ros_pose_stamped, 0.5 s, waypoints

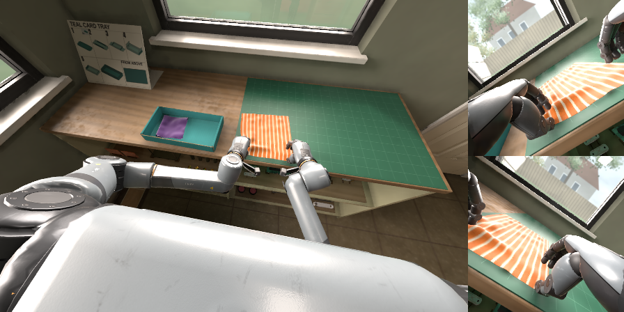R 507 -169 830, 37 10 -92, 93 0 37, 35, tips 17 21 124, 26 72 125, 6 73 124, -15 73 121. L 498 26 822, 37 -11 -92, -93 -1 -38, 16, tips 19 -34 122, 25 -67 124, 6 -66 124, -14 -61 121. Base. Head 10 60. Camera 114 12 1422, 49 9 -87, 17 -98 0
right_pose: {position: {x: 0.5068, y: -0.1685, z: 0.8295}, orientation: {x: 0.686, y: 0.702, z: 0.168, w: 0.098}}
right_gripper: {position: 0.0353}
right_thumb: {thumb_x: 0.0168, thumb_y: 0.0207, thumb_z: 0.1239}
right_index: {index_x: 0.0258, index_y: 0.0721, index_z: 0.1248}
right_middle: {middle_x: 0.0056, middle_y: 0.0729, middle_z: 0.1244}
right_ring: {ring_x: -0.0149, ring_y: 0.0725, ring_z: 0.1214}
left_pose: {position: {x: 0.4979, y: 0.0257, z: 0.8223}, orientation: {x: -0.688, y: 0.698, z: -0.173, w: 0.098}}
left_gripper: {position: 0.0160}
left_thumb: {thumb_x: 0.0187, thumb_y: -0.0338, thumb_z: 0.1218}
left_index: {index_x: 0.0254, index_y: -0.0672, index_z: 0.1244}
left_middle: {middle_x: 0.0056, middle_y: -0.0655, middle_z: 0.1241}
left_ring: {ring_x: -0.0138, ring_y: -0.0606, ring_z: 0.1209}
base: {forward: 0.0000, left: 0.0000, turn_left: 0.000}
head: {pan: 0.175, tilt: 1.048}

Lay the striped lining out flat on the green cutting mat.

right_pose: {position: {x: 0.5063, y: -0.1677, z: 0.8376}, orientation: {x: 0.686, y: 0.702, z: 0.167, w: 0.097}}
right_gripper: {position: 0.0261}
right_thumb: {thumb_x: 0.0169, thumb_y: 0.0259, thumb_z: 0.1236}
right_index: {index_x: 0.0255, index_y: 0.0677, index_z: 0.1249}
right_middle: {middle_x: 0.0056, middle_y: 0.0682, middle_z: 0.1244}
right_ring: {ring_x: -0.0145, ring_y: 0.0679, ring_z: 0.1213}
left_pose: {position: {x: 0.4977, y: 0.0264, z: 0.8304}, orientation: {x: -0.689, y: 0.698, z: -0.171, w: 0.097}}
left_gripper: {position: 0.0272}
left_thumb: {thumb_x: 0.0168, thumb_y: -0.0235, thumb_z: 0.1236}
left_index: {index_x: 0.0255, index_y: -0.0678, index_z: 0.1245}
left_middle: {middle_x: 0.0056, middle_y: -0.0676, middle_z: 0.1241}
left_ring: {ring_x: -0.0148, ring_y: -0.0679, ring_z: 0.1210}
head: {pan: 0.172, tilt: 1.046}
